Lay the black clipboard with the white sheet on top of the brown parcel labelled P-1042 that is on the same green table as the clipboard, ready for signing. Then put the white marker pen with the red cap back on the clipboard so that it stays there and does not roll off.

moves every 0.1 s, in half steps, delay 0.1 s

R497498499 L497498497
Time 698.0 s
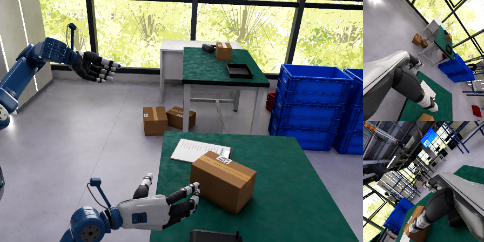C528 R504652435542509590591491459136t521485675i530648677m506649678r482650673l460647646e391729338 L432607573592532523535458417136t521515675i530352677m506351678r482350673l460353646e322612611

hold
Li501500500m501500500r500515502l500503502
Li503500500m502500500r501559491l502532509
L497496499m503500500r502584458l509576494
Li503499500r503573424l511587455
Lr501534433l506556432
Lr501508468l502517451
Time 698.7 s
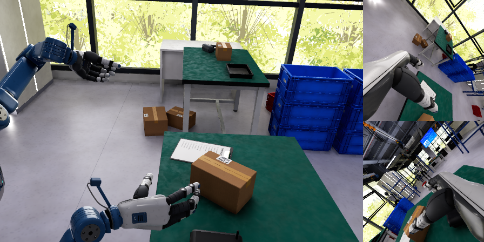C528 R504652435542509590591491459136t521485675i530648677m506649678r482650673l460647646e391729338 L432606573592532523535458417136t521516675i533351677m508351678r484436632l468429640e322612611

Lr501500496l501500480
Li500501500r501500496l501499493
L500502500499500498500t500496501i500504501m500504500l501499494
L503508503496500495500t500493502i500507501m500507500r500499495
L508512505493498492500t500490501i500506499m500510500
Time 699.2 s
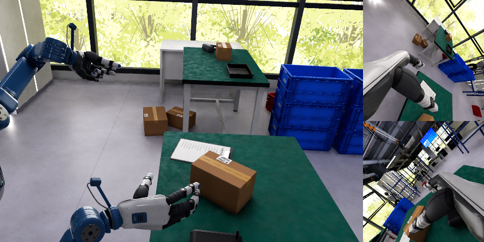C528 R504652434542509590591491459136t521485675i530648677m506649678r482650673l460647646e391729338 L433607573592532522535457417136t521514676i533359679m509353678r486444594l470445585e323616612

L510512509492498490500t500490500i500504498m500511500e520548507
L509514507492498490500t500489500m500511500e510538505
L517520511486496486500t500490500i500504499m500511500e484512502
L528532517478494483500t500490500i500507500m500511500e456480496
L535542523471490479500t500490500i500510500m500505500e453474494
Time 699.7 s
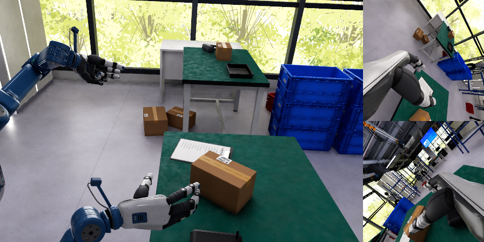C528 R504652435542509590591491459136t521485675i530648677m506649678r482650673l460647646e391729338 L437611576594526521532447421111t522499677i533366678m509368678r486443594l470445584e324623613

L545554528464486477500t500496500i500505500m500505500e474492499
R499498498 L557564532458482475500t500496500i500504500m500503500e501508502
L569572534455478477500t500499500i500501500m500502500e530526506
L572572531454476479500t500488500i500507500m500505499r500499497l500499498e552544508
L574572525452474482500t500499500i500502500m500501500r500499500l500499500
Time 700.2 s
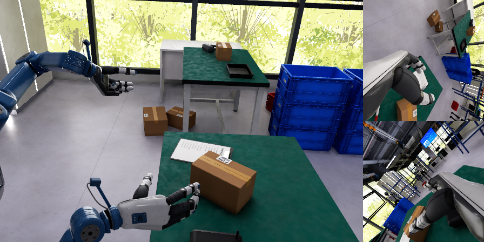C528 R504652435542509590591491459136t521485675i530648677m506649678r482650673l460647646e391729338 L453627585595512530526417451092t522490677i533375678m509377678r486443594l470445584e323624613

L575570523453472484500t500494500i500503500m500504500r500500499
L577568518451470484500t500505500i500499500m500499501r500501502l500501501
L580568514451468484500
L583568509453466484500r500500501
L586566506456466485500
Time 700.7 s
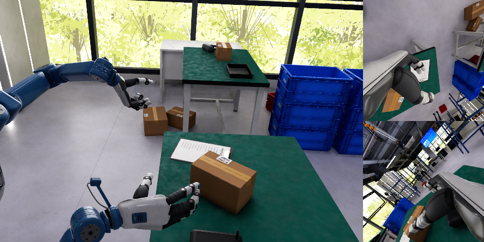C528 R504652434542509590591491459136t521485675i530648677m506649678r482650673l460647646e391729338 L471643591587514547520402492087t522487677i533378678m509379678r486443594l469445584e339637613

L588562501456466485500
L590560496456466485500
L591560491457466482500
L589558487457466482500
L590556489459468481500
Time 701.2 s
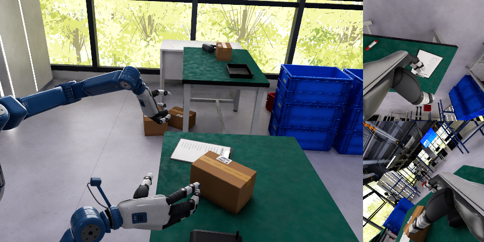C528 R504652435542509590591491459136t521485675i530648677m506649678r482650673l460647646e391729338 L496662593571527565500408539089t522489677i533378678m509378678r486443594l469445584e368659604

L593554490459468483500
L593554492461468483500
L593552492462468480500
L594552494464468479500e564542448
L595550498464470477500e562532449
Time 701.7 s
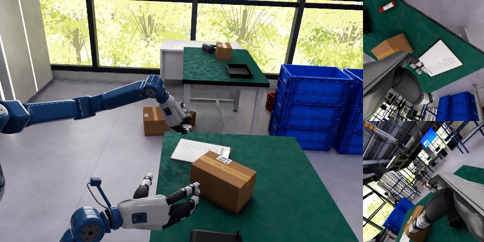C528 R504652434542509590591491459136t521485675i530648677m506649678r482650673l460647646e391729338 L520677592555543572471429564089t522489677i533378678m509378678r486443594l469445584e387672591

L596546500465470477500
L596544504465468477500
L598542503467468476500
L598542505467468474500
L596546506468466472500
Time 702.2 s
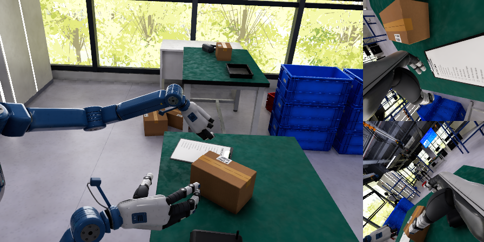C528 R504652434542509590591491459136t521485675i530648677m506649678r482650673l460647646e391729338 L542689593542556571444455569089t522489677i533378678m509378678r486443594l469445584e401676579

L593550507470464471500
L585558504472464472500
L576564503477468474500
L562570500483474479500e541496446
L551570500488480481500e536486459
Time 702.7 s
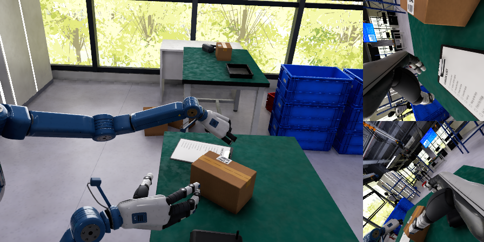C528 R504652434542509590591491459136t521485675i530648677m506649678r482650673l460647646e391729338 L568705595531568566415489552089t522489677i533378678m509378678r486443594l469445584e419677558

L537566501495488487500e530486461
L523560500e527486464
L509538496
L497516499
hold
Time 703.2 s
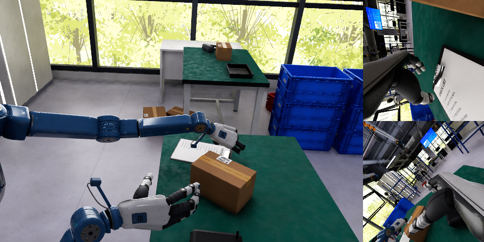C528 R504652434542509590591491459136t521485675i530648677m506649678r482650673l460647646e391730338 L576718595530569566411496545089t522489677i533378678m509378678r486443594l469445584e423674553

hold
L496498500
hold
L495498498
L492500495
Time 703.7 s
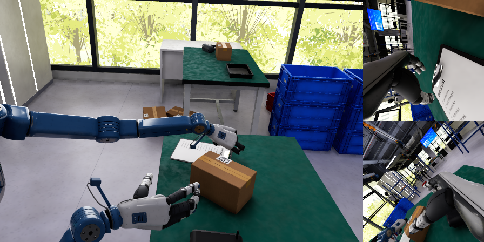C528 R504652434542509590591491459136t521485675i530648677m506649678r482650673l460647646e391730338 L576719595531569566411496546089t522489677i533378678m509378678r486443594l469445584e423674553

L488502496
L488502496
L489502498
L488504496
L490504495
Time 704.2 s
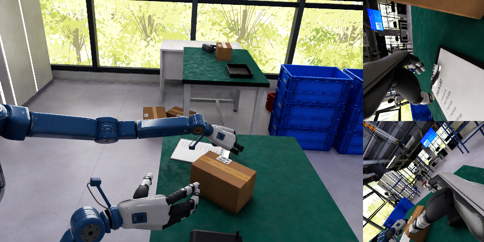C528 R504652435542509590591491459136t521485675i530648677m506649678r482650673l460647646e391729338 L574721595531568566411496546089t522489677i533378678m509378678r486443594l469445584e420677555

L492506497
L497506497
L497508497
L497506497
L497506497
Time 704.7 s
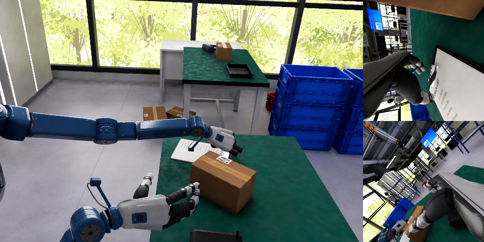C528 R504652434542509590591491459136t521485675i530648677m506649678r482650673l460647646e391730338 L573723595531569566411496546089t522489677i533378678m509378678r486443594l469445584e420678555

L497506497
L497508497
L497508497
L497506497
L495506498
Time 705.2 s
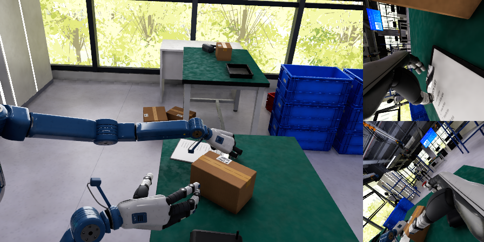C528 R504652434542509590591491459136t521485675i530648677m506649678r482650673l460647646e391730338 L574726595531569566411496546089t522489677i533378678m509378678r486443594l469445584e420679554

L495506498
L495508498
L496494500i501500500
hold
Li502500500
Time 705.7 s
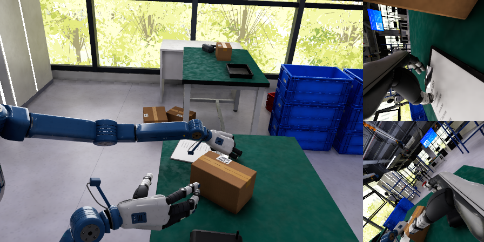C528 R504652434542509590591491459136t521485675i530648677m506649678r482650673l460647646e391730338 L573727595531568566411497546089t522489677i533378678m509378678r486443594l469445584e420679554

hold
hold
hold
L483496496
L468498495
L450498498
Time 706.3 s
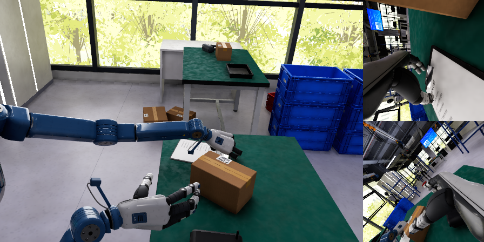C528 R504652434542509590591491459136t521485675i530648677m506649678r482650673l460647646e391730338 L572727595531568566411496546090t522489677i534378678m509378678r486443594l469445584e417682557

L438498500
L432498500i500501500
L432500500
L433500498
L434500500i500504501
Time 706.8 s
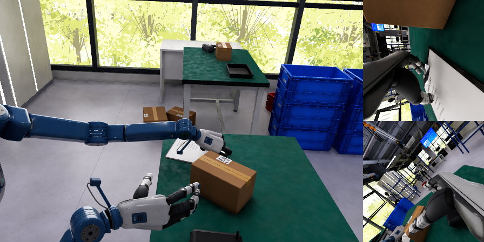C528 R504652434542509590591491459136t521485675i530648677m506649678r482650673l460647646e391729338 L557726594532568566411497546091t522489677i533375678m509378678r486443594l469445584e401691570

L432500500
L432500500i501505501e451508536
L434500500i501503500e453504535
L437498498e456502532
L448492498i501502499
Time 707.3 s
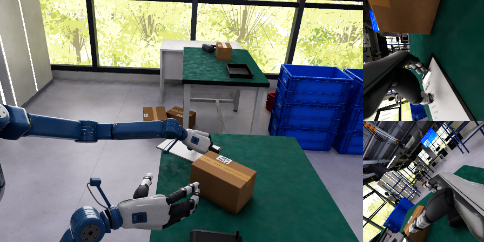C528 R504652435542509591591491459136t521485675i530648677m506649678r482650673l460647646e391729338 L542726594532568566411498546089t522489677i533379679m509378678r486443594l469445584e388694579

L463482497498498505500t500499500i501499500m500502500
L484474498490498508500t500496500i500498500m500505500
L502472499479498512500t500492500m500509500
L509474501470498516500t500489500m500510500
L511478500466496517500t500491500i500499500m500505500
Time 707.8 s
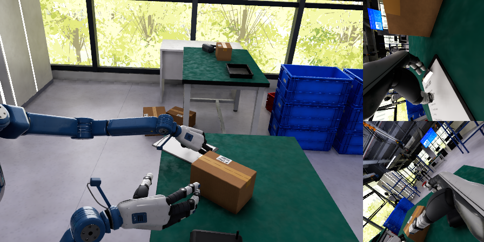C528 R504652434542509590591491459136t521485675i530648677m506649678r482650673l460647646e391729338 L535723594529573561411497546084t522485677i534377678m509383678r486443594l469445584e384692583

L509482501464496518500t500497500m500504500
L508486499463496516500t500498500
L507488502463496516500t500494499i500504500m500505499r500500498l501499499
L507492502464496518500t500501500i500500499m500501500r500500499l501500500
L509494501464496518500t499500500i500503500r499500500
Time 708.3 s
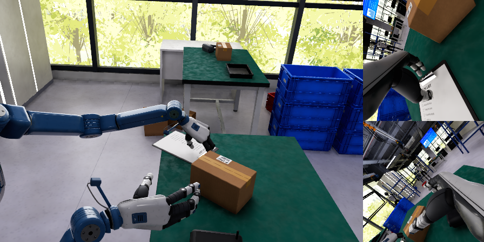C528 R504652434542509590591491459136t521485675i530648677m506649678r482650673l460647646e391730338 L537721593514592536410497544071t522476677i534376678m509391678r486443594l469445584e396685579

L507498502466496517500i500504500r500500501
L505500502468496517500i500509500
L505502502470496516500i500511500
L504498499478496510500t501492499i500503500m500504499r500500499
Lt502478496i499506499m500510497r500500496l500499497
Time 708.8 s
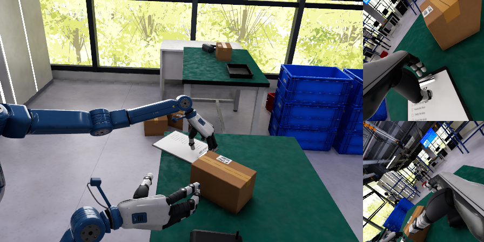C528 R504652434542509590591491459136t521485675i530648677m506649678r482650673l460647646e391730338 L538723592498600505410496543067t521477677i534386678m509391678r486443594l470445584e411674570

Lt500501500i500502500m500499500r499500500l500500501
Lt499507501i500504500r500500501l500500501
L496498500
Li500501500
L495496498t500502500
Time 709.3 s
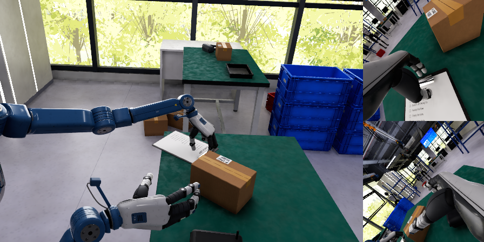C528 R504652434542509590591491459136t521485675i530648677m506649678r482650673l460647646e391730338 L538723592496600501409496542062t521475677i534391678m509391678r486443594l469445585e413671568

L494494496
hold
hold
hold
L497496497502502499500
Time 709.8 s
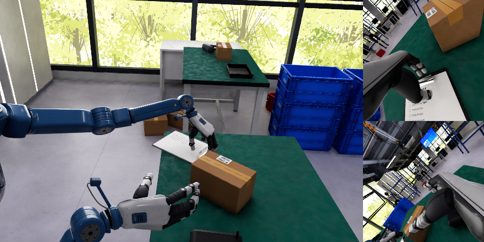C528 R504652434542509590591491459136t521485675i530648677m506649678r482650673l460647646e391730338 L538723591496600501409496542064t521476677i534391678m509391678r486443594l469445585e413672569

L501496497504504499500
L504498499506506498500
L506498498505508496500
L504500499507508495500
L504498499507508495500
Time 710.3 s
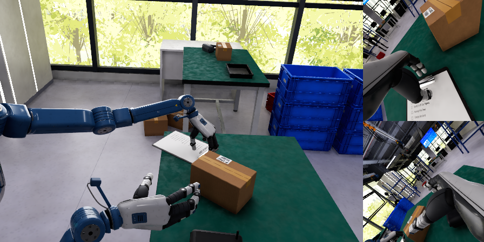C528 R504652434542509590591491459136t521485675i530648677m506649678r482650673l460647646e391730338 L540723592498600505411496546064t521476677i534391678m509391678r486443594l469445585e414671568

L504498500507508495500
L506498500505508496500
L506500498506508498500
L504498499507508497500
L504498499507508495500
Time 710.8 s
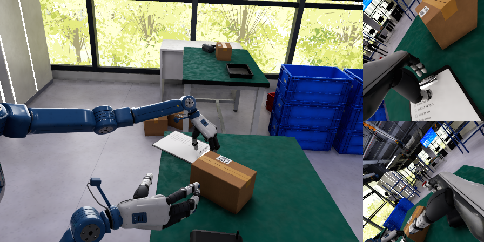C528 R504652434542509590591491459136t521485675i530648677m506649678r482650673l460647646e391730338 L542724592502600510415496553064t521476677i534391678m509391678r486443594l469445585e416669566

L504498500507508495500
L504500499507508495500
L504498499507508495500
L504500499505506496500
L501502497
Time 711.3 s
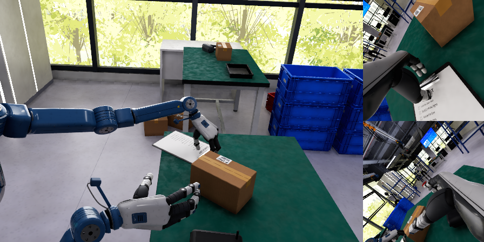C528 R504652434542509590591491459136t521485675i530648677m506649678r482650673l460647646e391730338 L544725593506599515419496558064t521476677i534391678m509391678r486443594l469445585e416669565

L497506497
L495508498
L495508498
L496508495
L496506495
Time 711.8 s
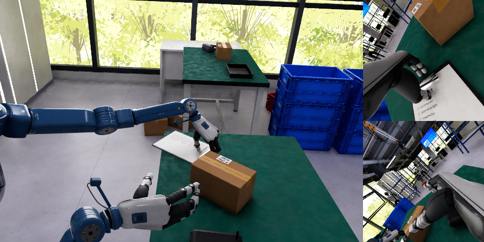C528 R504652435542509590591491459136t521485675i530648677m506649678r482650673l460647646e391730338 L545728594507599516419496559064t521476677i534391678m509391678r486443594l469445585e417669564

L494508496
L495496498
Li501498501
hold
hold
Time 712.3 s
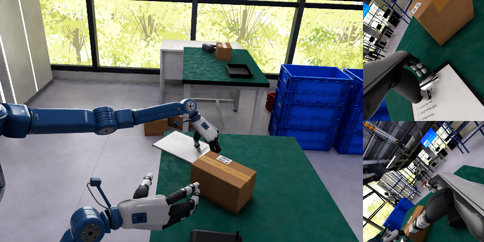C528 R504652435542509590591491459136t521485675i530648677m506649678r482650673l460647646e391730338 L545728593507599515419497559064t521476677i534392678m509391678r486443594l469445585e417669564

Li500499500
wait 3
L495498498t500498500i500502500m500502500
Lt500495500i500505500m500505500
hold
Lt500495500i500505500m500505500
L495498498t500496500i500506500m500505500
Lt500496500i500506500m500505500
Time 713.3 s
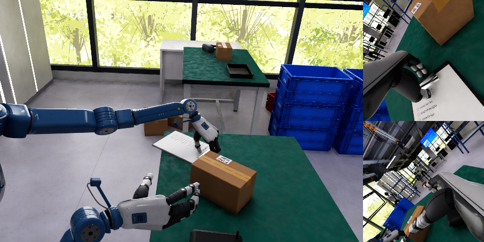C528 R504652434542509590591491459136t521485675i530648677m506649678r482650673l460647646e391730338 L545728593507599515419497559054t521471677i533394678m509397678r486443594l469445585e417669564

Lt500496500i500506500m500505500
Lt500496500i500507500m500505500
Lt500496500i500507500m500505500
Lt500496500i500507499m500505500
Lt500496500i500508499m500505500
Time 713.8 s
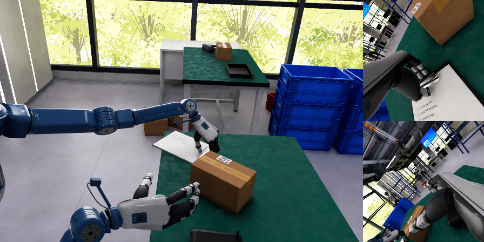C528 R504652434542509590591491459136t521485675i530648677m506649678r482650673l460647646e391730338 L545728593507599515419497559042t521466677i534401679m508404678r486443594l469445585e417669565

Lt500495500i500507500m500505500
Lt500495500i500505500m500505500
Lt500495500i500506500m501505500
Lt500500499i500508499m501505500
Lm500501499
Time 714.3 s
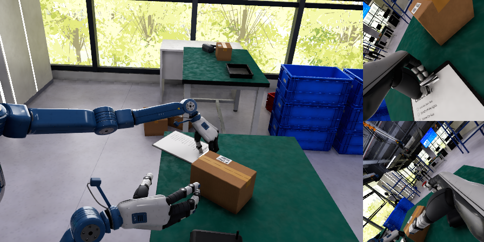C528 R504652434542509590591491459136t521485675i530648677m506649678r482650673l460647646e391730338 L545728593507599515419497559030t521461677i534408679m509411678r486443594l469445585e417669565

Lt500497499i500503499m500502499
Lt501482496i498508497m499507496r500500498l501500498
Lt503468491i497515495m499514494r500500496l501499496
Lt504458485i497522492m499519491r500500496
L492498497t505460486r500500496l501499496
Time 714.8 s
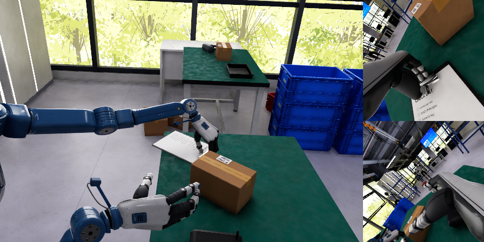C528 R504652435542509590591491459136t521485675i530648677m506649678r482650673l460647646e391730338 L545727593507599515419497559026t521459676i534410679m509414677r486443590l470444581e417669565

L484500491i497523492m499518492r500500496l501499497
L472500483r500500496l501499497
L458500475501502502500r500499496l500499497
L451500472r500499496l500499497
L453500471
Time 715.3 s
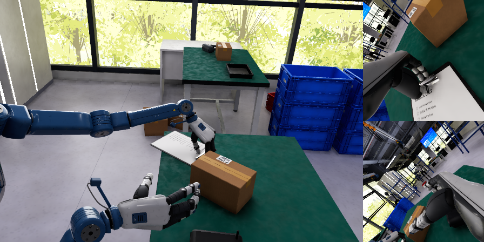C528 R504652435542509590591491459136t521485675i530648677m506649678r482650673l460647646e391730338 L540727590508598516419497559025t519459677i534411678m509414677r486443585l470443577e410676569

L461500476t505470490i497516494m499514494r500500498l500500498
L477500485t502489497i499505498m500505498r500500501l500500501
Lt501500500i500499500m500500499r500500502
L496500495t501501500m500499500
Li500498500
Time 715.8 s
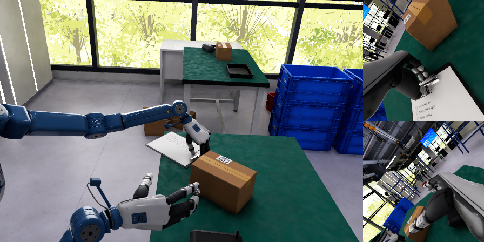C528 R504652434542509590591491459136t521485675i530648677m506649678r482650673l460647646e391729338 L534727587508598516419497559028t518461677i534411678m509412677r486442585l469442576e402683575

Lt501500500i500497500m500499500
L497500497t501502500i500495501m500497500
Lt502505500i500490501m500492500r500500503l500501502
Lt502506500i500489501m500491500r499500504l501503504
Lt502502500i500489500m500494500r499499505l501502505
Lt501499500i500492500m500498500r499499504l501501505
Lr500500503l500500503
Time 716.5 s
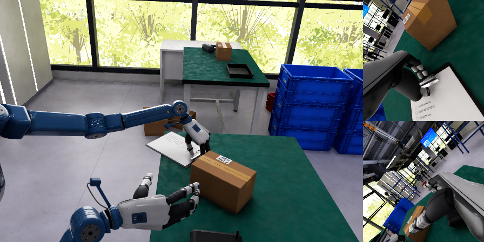C528 R504652434542509590591491459136t521485675i530648677m506649678r482650673l460647646e391730338 L533728587507599516419496559043t521466677i533402678m509402678r486442590l470445581e402683575

L499496498500500500500t500501500i501493501m500498500r500500503l500500503
L502492499493500505500t500505500i501490501m500495500r500501502
L506488500485500510500t500509500i501486500m500491500
L508484499482500513500t500510500i500487500m500490500
L506482498484500515500i500498500
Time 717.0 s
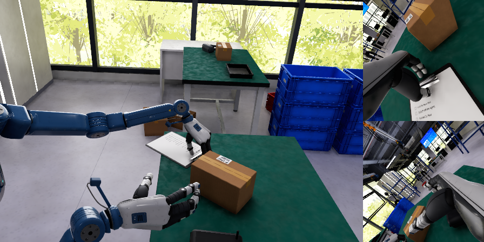C528 R504652434542509590591491459136t521485675i530648677m506649678r482650673l460647646e391730338 L534727587503599510420497560054t521470677i534391678m509397678r486443593l470444584e406680572

L501484497490500508500i499503500
L499490496497500503500i500505500
hold
L497496497
hold
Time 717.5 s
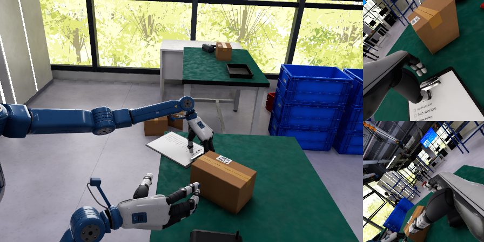C528 R504652435542509590591491459136t521485675i530648677m506649678r482650673l460647646e391730338 L535725586497600502420496560065t521477677i534390678m509390678r486443593l470444585e413672568

hold
hold
L497494497
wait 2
L497496497
hold
L495496498500502500500
L494498500500506500500
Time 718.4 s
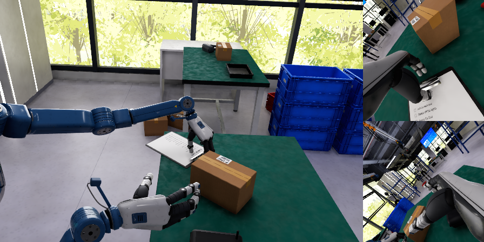C528 R504652434542509590591491459136t521485675i530648677m506649678r482650673l460647646e391730338 L535725586497600502420496560065t521477677i534390678m509390678r486443593l470444585e413672568

L492500501500510500500
L490502502500510500500
L492502501500508500500
L494502500
L495504498
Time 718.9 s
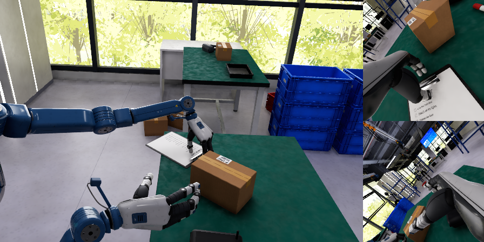C528 R504652434542509590591491459136t521485675i530648677m506649678r482650673l460647646e391730338 L534726587497600502425496566065t521477677i534390678m509390678r486443593l470444585e415670567

L495508498
L497508497
L497506497
L495496498
L495496498t500499500
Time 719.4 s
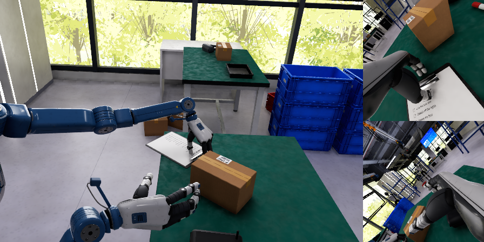C528 R504652434542509590591491459136t521485675i530648677m506649678r482650673l460647646e391730338 L534728587496600502425496566065t521477677i534390678m509390678r486443593l470444585e415670566

hold
hold
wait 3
L497498497t500498500i500502500m500502500
Lt500495500i500505500m500505500
hold
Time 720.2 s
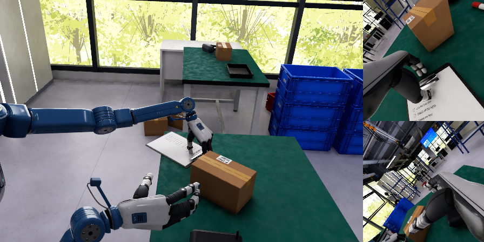C528 R504652434542509590591491459136t521485675i530648677m506649678r482650673l460647646e391730338 L534728587496600502425496566065t521477677i534391678m509391678r486443593l470444585e415670567

Lt500495500i500505500m500505500
Lt500495500i500505500m500505500
Li500505500m500505500
Lt500495500i500505500m500505500
Lt500494500i500505500m500505500
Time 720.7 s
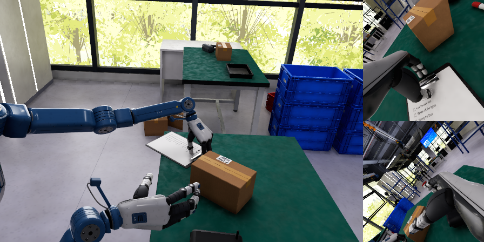C528 R504652434542509590591491459136t521485675i530648677m506649678r482650673l460647646e391730338 L534728587496600502425496566052t521473677i534399678m509399678r486443593l470444585e415669566

Lt500494500i500505500m500505500
Lt500493499i500505500m500505500
Lt500493499i500505500m500505500
Lt500493499i500505500m499500500
Li500505500m500499500
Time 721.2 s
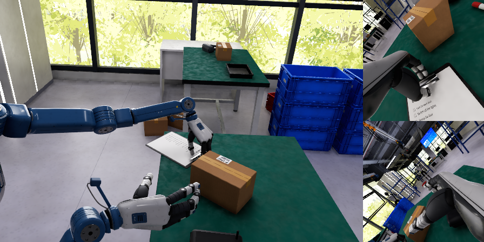C528 R504652434542509590591491459136t521485675i530648677m506649678r482650673l460647646e391730338 L534728587496600502425496566037t521465676i534407678m509406678r486443593l470444585e416669566

Lt500496500i500505500
Lt500496500i500506500
Lt500501500i499507500
Lt500499500i499502499m500501500
Lt501485497i498508497m499507498r500500498l501500498
Lt503470491i497515494m499514495r500500496l501500496
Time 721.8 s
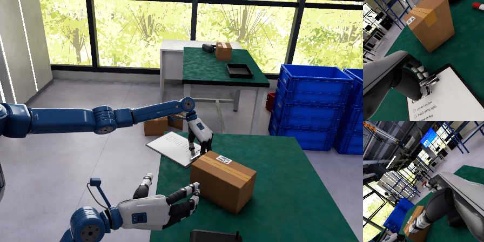C528 R504652434542509590591491459136t521485675i530648677m506649678r482650673l460647646e391730338 L534728587497600502425497566033t521463677i534411679m509405678r486443593l470444585e415670566

Lt504461486i497521493m499518493r500500496
Li497521492r500500496l501499496
Lt504462486i497523492m499519492r500500496l501499496
Lr500499496
Lr500499496l500499497
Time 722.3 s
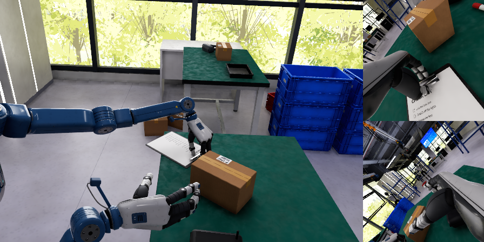C528 R504652434542509590591491459136t521485675i530648677m506649678r482650673l460647646e391730338 L534728587497600501425497566029t521459676i534411679m509407678r486443588l470444579e415670567

Lr500499496l500499497
hold
L495490498r500499496l500499497
L492480497503504501500
L486462486503514501500
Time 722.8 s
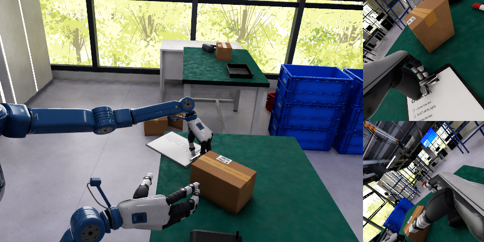C528 R504652435542509590591491459136t521485675i530648677m506649678r482650673l460647646e391730338 L534727587497600501425497566029t519459676i534411679m509406678r486442582l469442574e415670567

L477448472503524501500t507463487r499498499l500499499
L469434463503532501500
L464432460501538502500
L462432461499540503500r500498499
L460434462500540504500
